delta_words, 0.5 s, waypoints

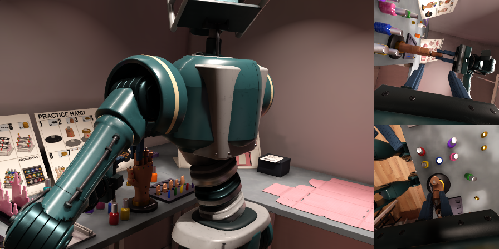R -143 337 1182, 0 100 -1, -80 0 60, 15. L -172 344 1045, 26 0 97, 0 -100 0, 56. Base. Camera 527, 1 18 98, 100 -7 0

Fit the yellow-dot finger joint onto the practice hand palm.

R down 12 tipaway 0 close 8 L right 0 B500500500
